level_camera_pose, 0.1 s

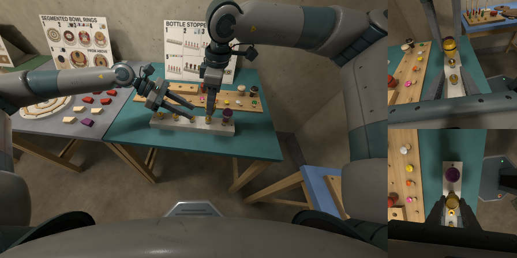R 63 345 358, 0 100 0, -24 0 -97, 40. L -14 379 369, 84 53 -11, -13 0 -99, 42. Base. Camera 471, 0 80 59, 100 0 0
R516586339500600500476500403040 L497595342584553489487500401042 B500500500

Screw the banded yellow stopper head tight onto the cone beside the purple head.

R516587340500600500476500403030
